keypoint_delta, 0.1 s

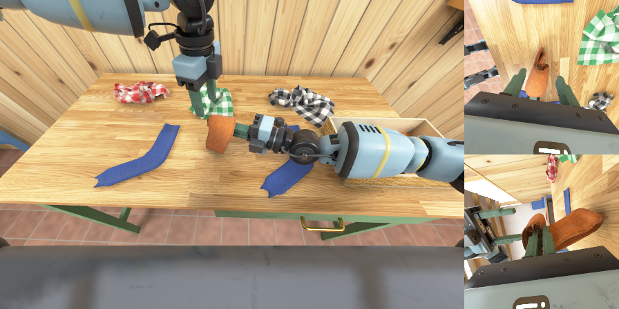R -14 314 312, -94 3 35, 6 100 7, 7. L -66 248 333, 0 100 0, 36 0 93, 60. Base. Head 0 55. Camera 1245, 0 82 57, 100 0 0

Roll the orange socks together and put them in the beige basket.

R500500500502505507497495495 L500500500 B500500500
